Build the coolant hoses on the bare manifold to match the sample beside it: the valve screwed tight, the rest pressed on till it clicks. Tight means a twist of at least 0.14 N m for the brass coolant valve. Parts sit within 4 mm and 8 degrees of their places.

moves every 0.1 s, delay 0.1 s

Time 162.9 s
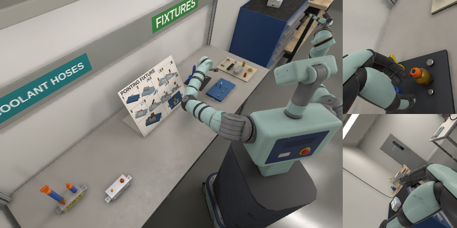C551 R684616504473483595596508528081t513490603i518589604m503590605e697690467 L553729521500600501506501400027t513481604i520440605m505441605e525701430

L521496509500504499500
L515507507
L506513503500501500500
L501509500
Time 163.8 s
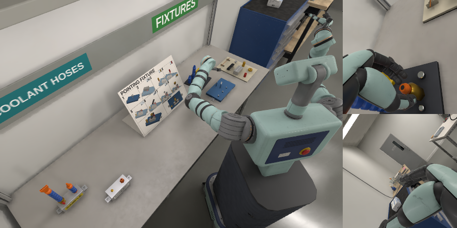C551 R684616504473483595596508528081t513490603i518589604m503590605e697690467 L559731525500600500502500400027t513481604i520440605m505441605e530701434

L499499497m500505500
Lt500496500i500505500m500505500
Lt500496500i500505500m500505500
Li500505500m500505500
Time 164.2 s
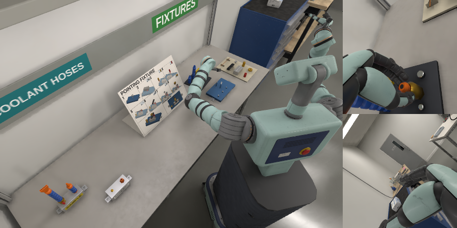C551 R684616504473483595596508528081t513490603i518589604m503590605e697690467 L559731524501600500502500400017t513476604i520445605m505446605e530701434

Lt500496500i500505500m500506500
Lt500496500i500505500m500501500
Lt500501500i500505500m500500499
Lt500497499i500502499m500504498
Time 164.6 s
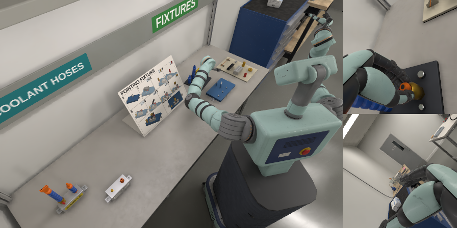C551 R684616504473483595596508528081t513490603i518589604m503590605e697690467 L559731524501600500502500400010t513474605i520451606m505450606e530701434

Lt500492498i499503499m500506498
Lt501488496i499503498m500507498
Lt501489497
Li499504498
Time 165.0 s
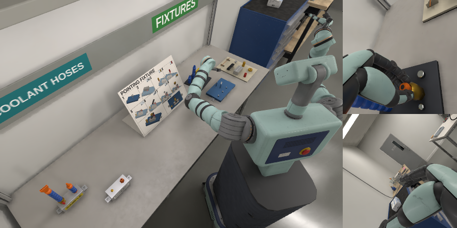C551 R684616504473483595596508528081t513490603i518589604m503590605e697690467 L559731524501600500502500400009t513473605i520452605m506450606e530701434

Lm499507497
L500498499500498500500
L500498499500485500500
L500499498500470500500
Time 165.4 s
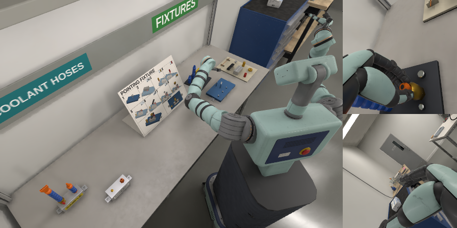C551 R684616504473483595596508528081t513490603i518589604m503590605e697690467 L559731524500600500503500400009t513473604i520452605m505450606e530701434

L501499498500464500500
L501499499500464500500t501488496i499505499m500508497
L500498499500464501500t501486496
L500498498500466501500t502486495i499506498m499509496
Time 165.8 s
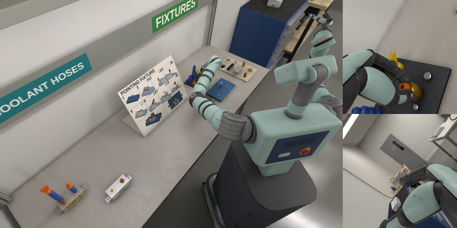C551 R684616504473483595596508528081t513490603i518589604m503590605e697690467 L559731524501600500550500413009t513473604i520452605m506450606e538702437

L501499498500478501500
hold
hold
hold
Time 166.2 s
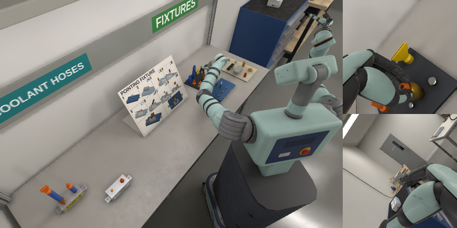C551 R684616505473483595596508528081t513490603i518589604m503590605e697690467 L559731524500600501576500435007t513472604i521453605m505450606e546701441

Lt501493498i499502499m500505498
Lt499500500i500500501m501500500
Lt500501500i500499500m500499500
Lt500502500i500499500m500498500
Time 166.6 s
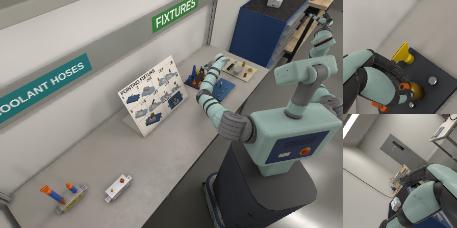C551 R684616504473483595596508528081t513490603i518589604m503590605e697690467 L559731524500600501575501434009t513473604i521452605m505450606e546701441

Lt500502500i500498499m499498500
L499498498t500503500i500497500m500497500
Lt500507500i500490500m500492500
Lt500506500
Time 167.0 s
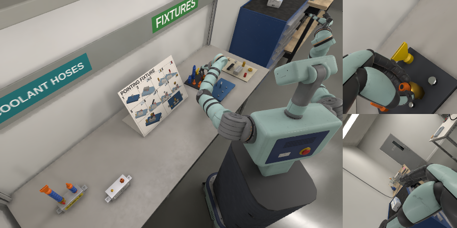C551 R684616504473483595596508528081t513490603i518589604m503590605e697690467 L559731524500600500575500434014t513475604i521450605m505447606e546701441

Lm500495499
Li499497500
hold
hold
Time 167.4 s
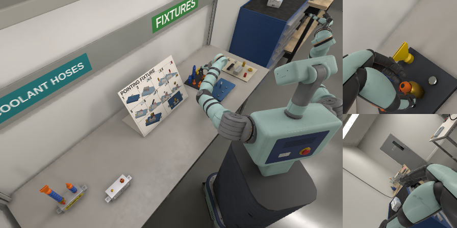C551 R684616504473483595596508528081t513490603i518589604m503590605e697690467 L559731524500600500575500434028t513481604i520440605m505440605e546701441

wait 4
L500498499500508500500
L499498499500523499500
L499499498500533499500
L499499498500536500500e472499489
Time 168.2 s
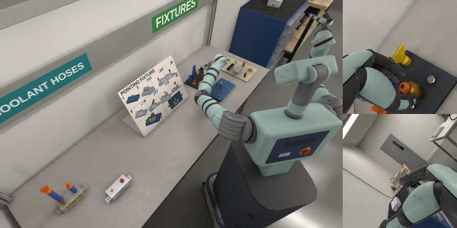C551 R684616505473483595596508528081t513490603i518589604m503590605e697690467 L559731525500600500564500423028t513481604i520440605m505440605e542701439

L499498498500537500500
L500498498500537499500
L500498499501528499500
L499498499501513499500
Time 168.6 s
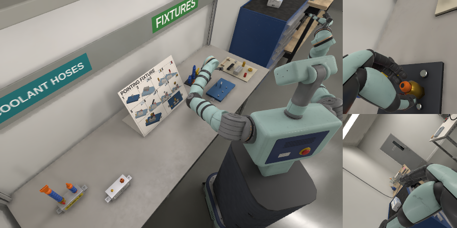C551 R684616504473483595596508528081t513490603i518589604m503590605e697690467 L559731524500600500514500401028t513481604i520440605m505440605e531701434

L500498499
hold
L500498499500500500500
hold
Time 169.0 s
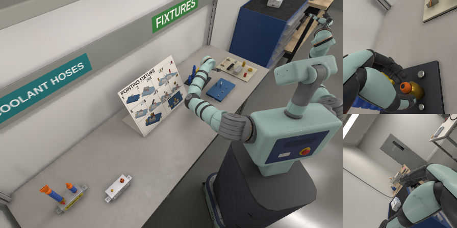C551 R684616504473483595596508528081t513490603i518589604m503590605e697690467 L559731524500600501502501400028t513481604i520440605m505440605e530701434

hold
Lt500495500i500505500m500504500
hold
Lt500495500i500505500m500504500
Lt500496500i500505500m500504500
Lt500496500i500505500m501504500
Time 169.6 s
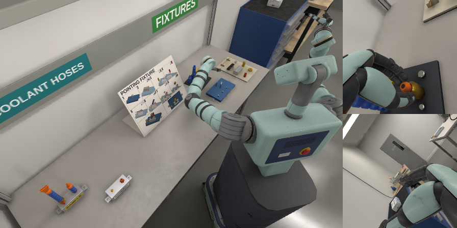C551 R684616504473483595596508528081t513490603i518589604m503590605e697690467 L559731524500600500502500400019t513477604i520445605m505444605e530701434

Lt500496500i500505500m501504500
Lt500496500i500506500m500505500
Lt500501500i500502500m500505500
Li500500499m500505500
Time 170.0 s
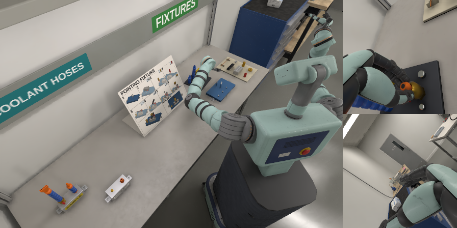C551 R684616504473483595596508528081t513490603i518589604m503590605e697690467 L559731524500600500502500400011t513473605i520450606m506449605e530701434

Lt500494498i499504498m500501499
Lt501487496i499506498m499502498
hold
Lt501489497
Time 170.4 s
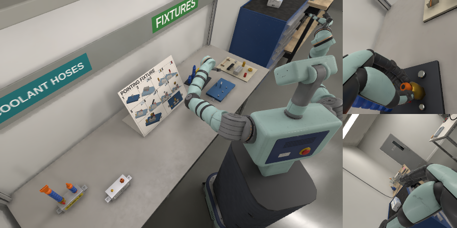C551 R684616504473483595596508528081t513490603i518589604m503590605e697690467 L559731524500600500502500400009t513473604i520451605m505450605e530701434

Li499506498
hold
hold
L500488497
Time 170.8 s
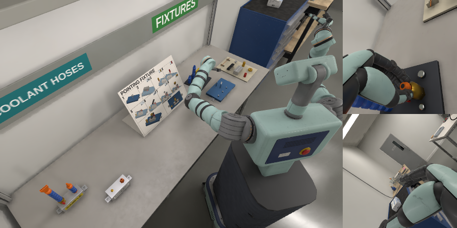C551 R684616504473483595596508528081t513490603i518589604m503590605e697690467 L559731524500600500502500400008t512472604i520451605m505450605e530701434

L499477494501499500500
L494471483504494500500
L490470470506489499500
L487471463508486498500t502489497i498508498m500505498
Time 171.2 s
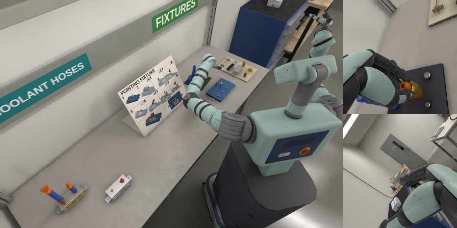C551 R684616505473483595596508528081t513490603i518589604m503590605e697690467 L558724521500600503506503400008t512472604i520451605m505450605e526700432

L486472461508485498500t502488496i498509497
L486473461508485499500t502487496
L486473461508486499500m500505498
L486473462508485499500
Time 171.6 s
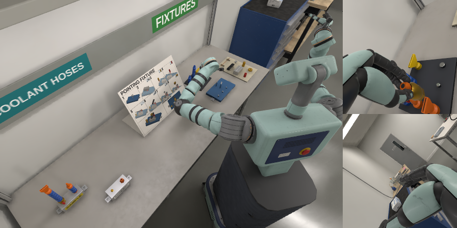C551 R684616504473483595596508529081t513490603i518589604m503590605e697690467 L552712505500599517528516405008t512472604i520451606m505450605e515701422

L487473462507485499500
L487473461507485498500
L487473461508485498500e483484486
L487472461508485499500
